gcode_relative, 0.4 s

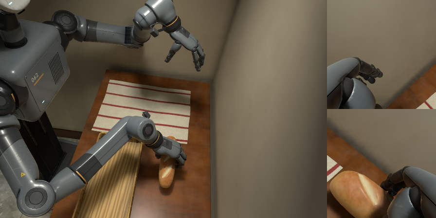R 608 -89 72, 0 0 -100, 99 12 0, 59, tips 17 9 124, 27 84 125, 6 85 125, -16 83 121. L 585 161 332, 0 0 -100, -100 0 0, 96, tips 17 13 122, 29 -106 123, 6 -107 125, -18 -107 121. Base. Camera 632 -575 943, -8 63 -77, 97 22 8

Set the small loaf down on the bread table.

T1 G91 G1 X-0.3 Y6.3 Z2.1 A0.0 B0.0 C0.0 S43.9
